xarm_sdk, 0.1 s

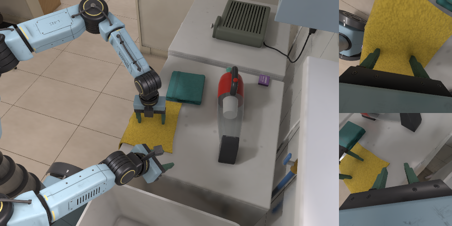R 580 193 68, 38 64 -67, 82 -57 -8, 46. L 463 361 16, 1 1 -100, 97 26 1, 82. Camera 724 -198 858, -19 58 -79, 94 33 1
right.set_servo_cartesian([580.2, 193.2, 67.5, -173.0, -47.6, 49.9])
right.set_gripper_position(356)
left.set_servo_cartesian([463.1, 360.8, 16.0, 179.4, -0.2, 104.9])
left.set_gripper_position(632)

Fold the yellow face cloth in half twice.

right.set_servo_cartesian([580.5, 193.3, 67.3, -173.0, -47.6, 49.9])
left.set_servo_cartesian([469.5, 351.8, 11.9, 179.4, -0.2, 103.9])
left.set_gripper_position(609)
